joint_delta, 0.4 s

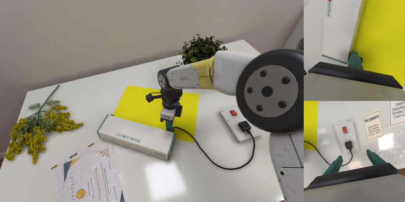R joints 27 39 41 108 -45 51 41, 575 -134 154, 0 0 -100, -2 -100 0, 90. L joints -17 64 -35 74 18 57 44, 679 198 47, -16 10 -98, 82 -54 -19, 0. Camera 343 293 678, 63 -7 -77, -24 -96 -10

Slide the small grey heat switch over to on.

L510496495435490565508519
